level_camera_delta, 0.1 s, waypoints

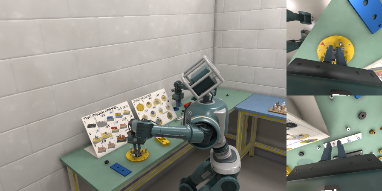R 280 750 1927, 1 100 -1, 77 0 64, 19. L -87 804 1274, 0 100 0, -97 0 25, 13. Base. Camera 861, -2 31 95, 100 6 0

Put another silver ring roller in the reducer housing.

R524507535501500500500 L499500500500500500487 B500500500
